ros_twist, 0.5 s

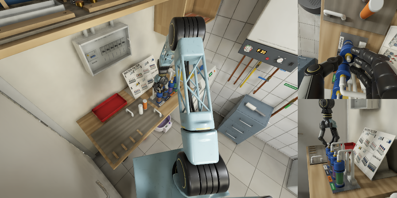R 772 -63 184, 0 0 -100, 70 71 0, 29, tips 0 -24 175, 30 17 177, 0 29 179, -30 18 177. Camera 14 189 1045, 61 -12 -78, -19 -98 0

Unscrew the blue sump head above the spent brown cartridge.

twist: {linear: {x: -0.001, y: 0.007, z: 0.001}, angular: {x: 0.00, y: -0.01, z: -1.97}}
gripper: {position: 0.025}
thumb: {thumb_x: 0.000, thumb_y: 0.000, thumb_z: 0.000}
index: {index_x: 0.000, index_y: 0.002, index_z: 0.001}
middle: {middle_x: 0.000, middle_y: -0.008, middle_z: 0.000}
ring: {ring_x: 0.000, ring_y: 0.002, ring_z: 0.001}
